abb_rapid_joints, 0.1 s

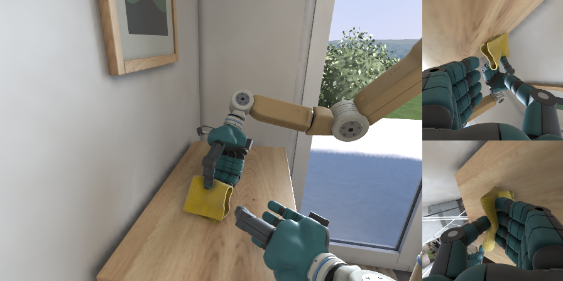R joints 31 16 73 54 -84 116, 632 -136 1039, 23 63 -74, -25 -70 -67, 6, tips 0 -16 179, 43 15 183, 14 15 183, -14 15 183, -43 15 183. L joints -6 -4 101 69 -59 158, 498 20 1053, 57 -79 -21, 74 38 56, 49, tips 0 39 180, 43 -36 184, 14 -36 184, -14 -36 184, -43 -36 184. Torso joints 726. Camera 506 472 1423, 19 -91 -38, -98 -20 0
T_ROB_R: MoveAbsJ [31.2,15.9,72.5,54.3,-83.8,116.4], vmax, fine, tool0;
T_ROB_R: g_MoveTo 5.7;
T_ROB_R: Set_thumb [0.0,-16.0,178.8];
T_ROB_R: Set_index [42.7,15.5,182.7];
T_ROB_R: Set_middle [14.2,15.5,182.7];
T_ROB_R: Set_ring [-14.2,15.5,182.7];
T_ROB_R: Set_little [-42.7,15.5,182.7];
T_ROB_L: MoveAbsJ [-6.3,-3.9,100.6,69.4,-58.7,157.9], vmax, fine, tool0;
T_ROB_L: g_MoveTo 49.3;
T_ROB_L: Set_thumb [0.0,39.1,180.5];
T_ROB_L: Set_index [42.7,-36.0,183.8];
T_ROB_L: Set_middle [14.2,-36.0,183.8];
T_ROB_L: Set_ring [-14.2,-36.0,183.8];
T_ROB_L: Set_little [-42.7,-36.0,183.8];
Set_torso [726.1];

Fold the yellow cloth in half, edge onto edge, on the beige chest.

T_ROB_R: MoveAbsJ [31.1,15.8,72.5,53.7,-83.8,116.3], vmax, fine, tool0;
T_ROB_R: g_MoveTo 0.0;
T_ROB_R: Set_thumb [0.0,-11.4,177.3];
T_ROB_R: Set_index [42.7,13.5,182.1];
T_ROB_R: Set_middle [14.2,13.5,182.1];
T_ROB_R: Set_ring [-14.2,13.5,182.1];
T_ROB_R: Set_little [-42.7,13.5,182.1];
T_ROB_L: g_MoveTo 49.7;
T_ROB_L: Set_thumb [0.0,39.8,180.5];
T_ROB_L: Set_index [42.7,-36.2,183.7];
T_ROB_L: Set_middle [14.2,-36.2,183.7];
T_ROB_L: Set_ring [-14.2,-36.2,183.7];
T_ROB_L: Set_little [-42.7,-36.2,183.7];
